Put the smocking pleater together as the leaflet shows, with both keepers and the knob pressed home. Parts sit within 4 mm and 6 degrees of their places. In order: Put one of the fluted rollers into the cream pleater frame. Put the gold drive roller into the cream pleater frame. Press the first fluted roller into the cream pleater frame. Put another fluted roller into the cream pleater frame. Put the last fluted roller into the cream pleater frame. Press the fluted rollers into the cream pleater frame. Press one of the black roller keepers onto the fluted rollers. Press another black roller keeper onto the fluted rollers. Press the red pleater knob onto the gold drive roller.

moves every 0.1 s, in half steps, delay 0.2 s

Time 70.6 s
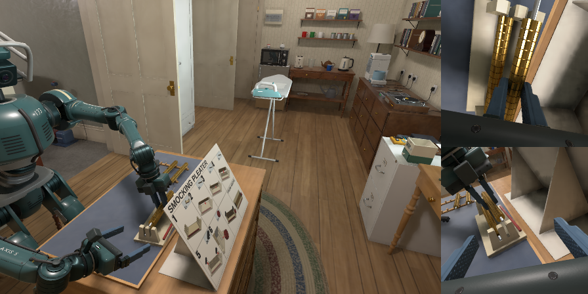C527 R437648387554527579582501443110e337612360 L447657431523597495595476479020e392595495

L501508501
L500508500
L500508500
L499510501
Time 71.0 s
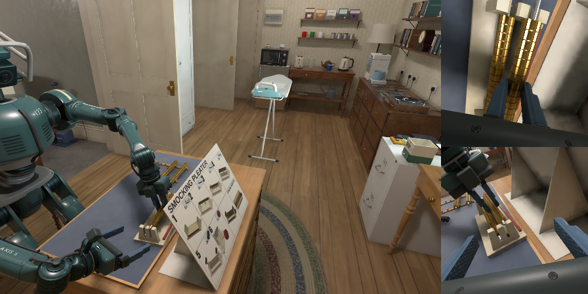C527 R437648387554527579582501443110e337612360 L448660431523597495595476479020e392597495

L499510501
L500506500
L500500500
L500500500
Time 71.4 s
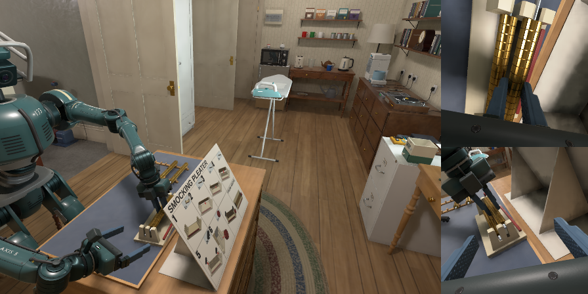C527 R437648387554527579582501443110e337612360 L448663431523597495595476479020e392598494

L500500500
L500500500
hold
hold
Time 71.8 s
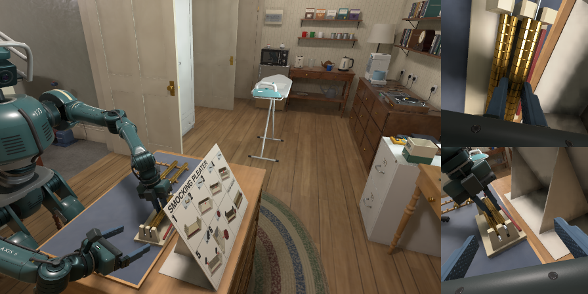C527 R437648387554527579582501443110e337612360 L448663431523597495595476479020e391599494

hold
L500500500500498500514
L500500500500498500508
hold
hold
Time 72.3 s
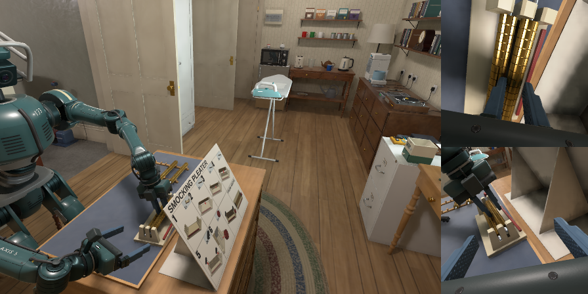C527 R437648387554527579582501443110e337612360 L448663431524597495595476480028e391599494

hold
hold
hold
hold
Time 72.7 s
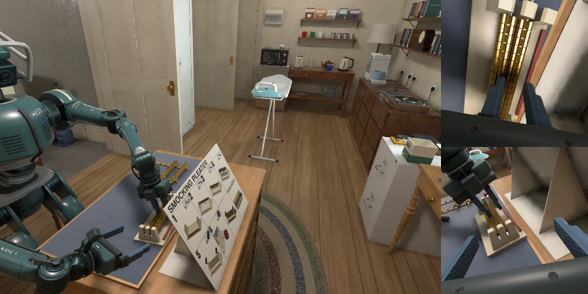C527 R437648387554527579582501443110e337612361 L448663431524597495595476480028e391599494

hold
L494480503500500500503
L488458505500500500506
L484440515
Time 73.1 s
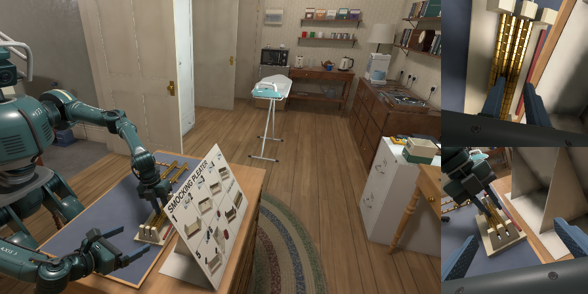C527 R437648387554527579582501443110e337612361 L447662431523597495595476480028e392598495

L481440529501502501500
L484462550501502504500
L489488570501502507500e516474576
L492502579501502507500
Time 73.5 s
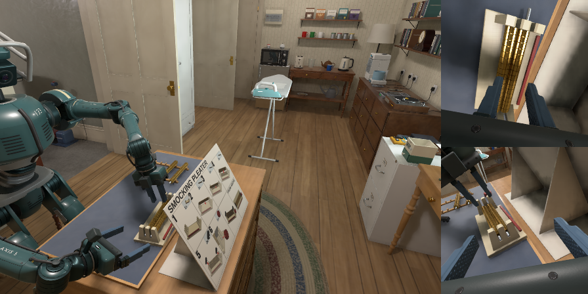C527 R437648387554527580582501443110e337612361 L443650438523597495595477479034e395590506

L493502580501504507505
L491504582503504509500
L490504583504502507500
L490504583503502506500
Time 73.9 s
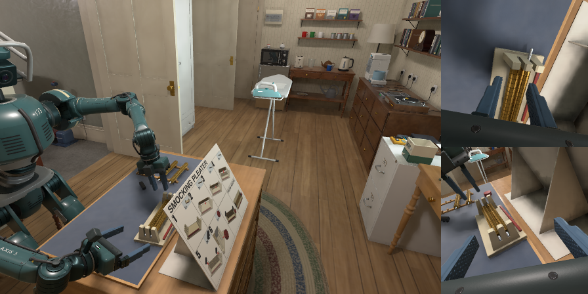C527 R437648387554527580582501443110e337612361 L442651455518598496595482476039e397587523

L490502583501502507500
L489502585503502509500
L487502583504504507500
L490502580503504506503
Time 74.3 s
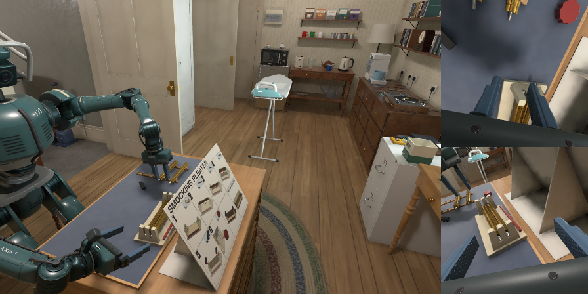C527 R437648387554527580582501443110e337612361 L439651474513599497596487474039e396586540

L492502579501502507500
L493504578503502509497
L493506578504502507500
L493506580503502506500
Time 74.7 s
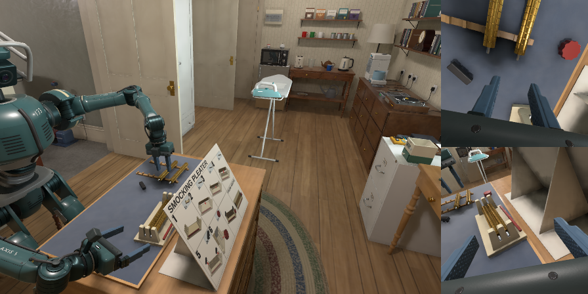C527 R437648387554527580582501443110e337612361 L437652491508600498596492472041e392587554

L494506582501502507500e473500553
L493506580501504507500
L492510573503504506500
L494530561503502506500
